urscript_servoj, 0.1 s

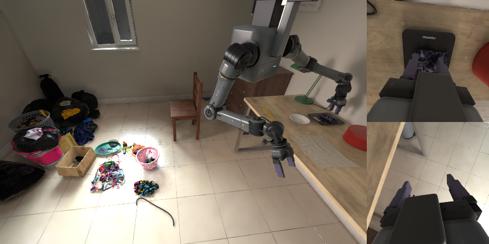R joints -16 8 0 122 -16 -71 21, 445 -249 964, 57 0 -82, 0 -100 0, 94. L joints 13 60 -6 48 -61 -30 97, 381 734 888, 12 17 -98, 81 -58 0, 48. Torso joints 559. Base. Camera 534 -932 1607, -65 47 -60, 59 81 0
servoj([-0.2853, 0.1341, 0.0063, 2.1357, -0.2806, -1.2305, 0.3643]) # right
rq_move(0) # right
servoj([0.2270, 1.0409, -0.1037, 0.8315, -1.0716, -0.5162, 1.6943]) # left
rq_move(124) # left
set_torso([0.559])
set_base([0.000, 0.000, 0.0000])

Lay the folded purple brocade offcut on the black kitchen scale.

servoj([-0.2848, 0.1351, 0.0055, 2.1351, -0.2792, -1.2302, 0.3644]) # right
servoj([0.1504, 1.0811, -0.0472, 0.9451, -1.1366, -0.5148, 1.7900]) # left
set_base([0.000, 0.000, -0.0001])
